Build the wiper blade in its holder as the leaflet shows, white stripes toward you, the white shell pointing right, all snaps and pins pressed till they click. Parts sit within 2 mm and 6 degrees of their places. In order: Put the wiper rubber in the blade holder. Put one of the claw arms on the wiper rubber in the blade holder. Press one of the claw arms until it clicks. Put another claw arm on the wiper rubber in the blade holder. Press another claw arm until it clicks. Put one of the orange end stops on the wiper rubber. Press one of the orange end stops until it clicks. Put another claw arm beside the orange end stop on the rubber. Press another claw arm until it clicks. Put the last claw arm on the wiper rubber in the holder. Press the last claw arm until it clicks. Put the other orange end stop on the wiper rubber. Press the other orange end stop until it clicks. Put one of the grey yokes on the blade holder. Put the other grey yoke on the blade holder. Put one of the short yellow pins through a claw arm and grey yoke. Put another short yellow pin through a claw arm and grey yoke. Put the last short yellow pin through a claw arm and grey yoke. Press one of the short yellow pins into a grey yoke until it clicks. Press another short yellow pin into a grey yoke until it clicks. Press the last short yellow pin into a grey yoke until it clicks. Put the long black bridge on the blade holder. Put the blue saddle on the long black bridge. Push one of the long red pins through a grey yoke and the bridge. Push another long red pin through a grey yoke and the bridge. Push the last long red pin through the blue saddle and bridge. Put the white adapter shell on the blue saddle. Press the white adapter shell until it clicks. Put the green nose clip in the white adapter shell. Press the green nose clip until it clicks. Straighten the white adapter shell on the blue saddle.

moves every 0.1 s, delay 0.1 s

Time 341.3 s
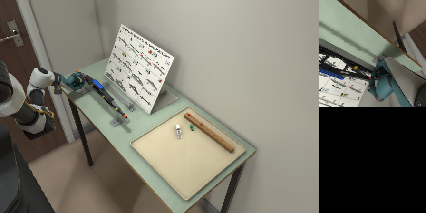C544 R406705519576499565490599514000t518535606i519554608m507543571r491540563l480537557e391675413

hold
hold
R501498500
R502498501
R503498502
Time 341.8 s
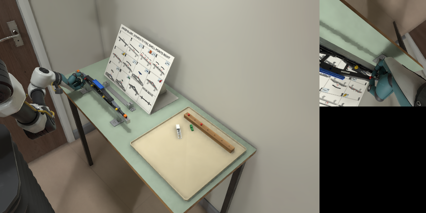C544 R407705519576499565490599514000t518535606i519554608m507543571r491540563l480537557e391675413

R503498502
R503498502
R503498501
R502498501
hold
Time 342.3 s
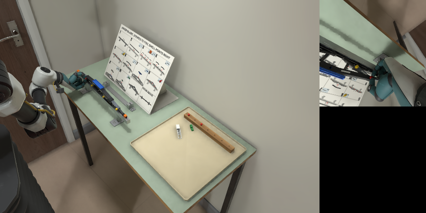C544 R408705520576499565490599514000t518535605i519554607m507543571r491540563l480537557e392675414

hold
R503498501
hold
R503498501
hold
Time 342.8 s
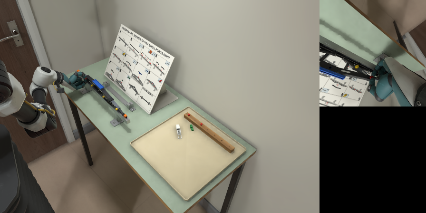C544 R408705521576499565490599514000t518535605i519554607m507543571r491540563l480537557e392675414

Rl500499501
hold
hold
R503498501
R504498502
Ri500498499
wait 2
R502498501t500501500i500499500
R501498500t500500501i500500501
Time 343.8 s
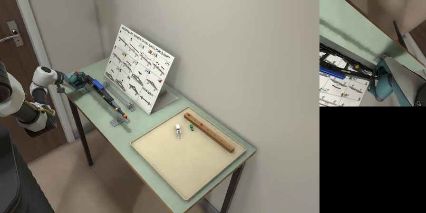C544 R408705521576499565490599514000t518535605i519555606m507543571r491540563l480536558e392674415

R500499499t500497500i500502500
R499499498t500495501i500504500
R497499496t500495502i500504500
R494498493500501500500t500497500
R489495488500501501500t500501499i499504501
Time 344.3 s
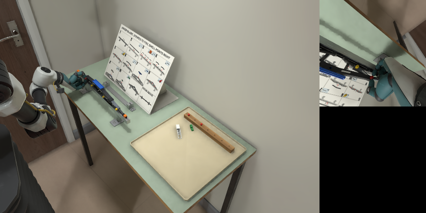C544 R408706520576499565490599514005t518530606i519558606m507543571r490540563l480536558e392675414

R487490483502503503500t500502500m500500502r500500502l500501500
R494481478504507507500i499503501
R506471476506511511500t500500501m500500502
R522462478508514515500r500500501l500501500
R536457481509516517500m499501501
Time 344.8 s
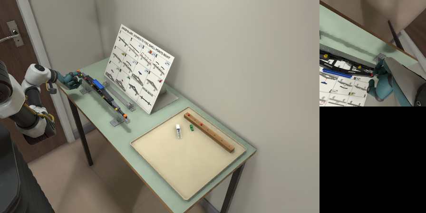C544 R406698511582504557481596521006t518532606i518562608m507543573r491540565l480537558e392677409

R544458485509515519500
R547462488508514520500l500501501
R543472490506511519500
R537480492504508518500
R529491492501505516500
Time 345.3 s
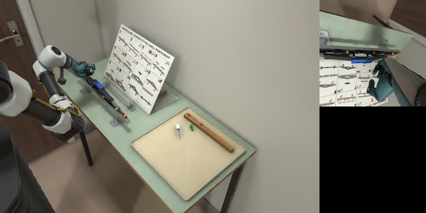C544 R427683504588525540459582539007t518531607i518562608m506544574r491540566l479539559e418673410

R523498492498503515500
R516503493497502511500
R509503495497501508500
R503502498
hold
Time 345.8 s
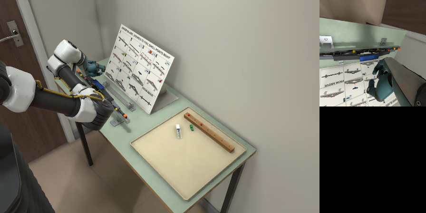C544 R436684501583543536445574539007t518531607i518563608m506544574r491540566l479539559e445659410

hold
R499499500
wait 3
R498499500
hold
hold
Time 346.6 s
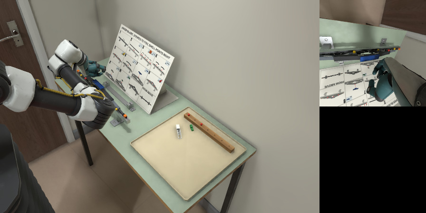C544 R436684501583544536444574538007t518531607i518563608m506544574r491540566l479539559e446657410

hold
B501500499
B504499493
B510496480
B518493465
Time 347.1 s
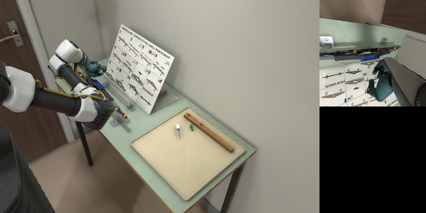C544 R438684501583544535445574539007t518531607i518563608m506544574r491540566l479539559e446658410

B525490452
B530488441
B534485432
B537484427
B538484426
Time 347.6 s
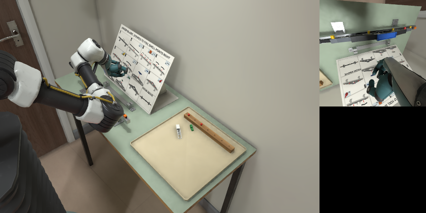C544 R465684498588544517454574550007t518531607i518563608m506544574r491540566l479539559e454658407

B537484426
B534485431
B531486438
B526489448
B520492461
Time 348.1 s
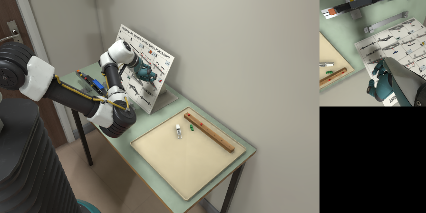C544 R498684486590544494468574559007t518531607i518563608m506544574r491540566l479539559e464657400

B513495475
B506498489
hold
hold
hold
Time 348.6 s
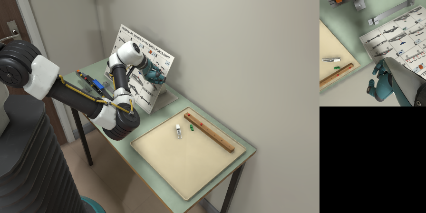C544 R505684482589544489472574561007t518531607i518563608m506544574r491540566l479539559e467657398

hold
hold
R502499499500503501500
R505498497501508503500
R511498494503516507500
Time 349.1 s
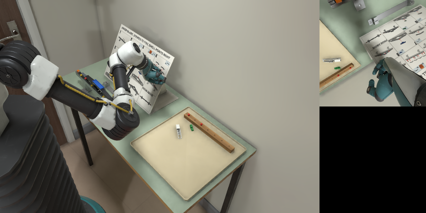C544 R506684481589545487472573562007t518531607i518563608m506544574r491540566l479539559e467657398

R516500493505522511500
R521504492508526513500
R523507492511528514500
R523510492514528514500
R523512493516527514500
